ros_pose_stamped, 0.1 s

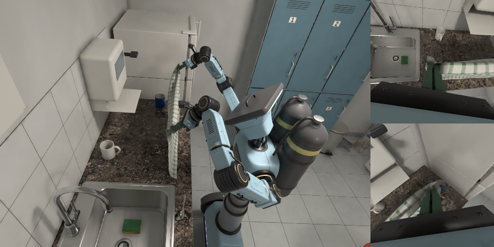R 428 -547 421, 64 -41 -64, -54 -84 1, 3. L 443 13 388, 62 -15 -77, -23 -97 0, 3. Camera 453 773 1064, -5 -76 -65, -100 0 8
right_pose: {position: {x: 0.4279, y: -0.5470, z: 0.4210}, orientation: {x: 0.871, y: -0.251, z: 0.404, w: 0.121}}
right_gripper: {position: 0.0029}
left_pose: {position: {x: 0.4425, y: 0.0135, z: 0.3880}, orientation: {x: 0.934, y: -0.112, z: 0.337, w: 0.038}}
left_gripper: {position: 0.0028}

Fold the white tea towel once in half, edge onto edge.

right_pose: {position: {x: 0.4208, y: -0.5471, z: 0.4317}, orientation: {x: 0.857, y: -0.293, z: 0.398, w: 0.145}}
right_gripper: {position: 0.0049}
left_pose: {position: {x: 0.4391, y: 0.0142, z: 0.3905}, orientation: {x: 0.934, y: -0.114, z: 0.338, w: 0.039}}
left_gripper: {position: 0.0048}
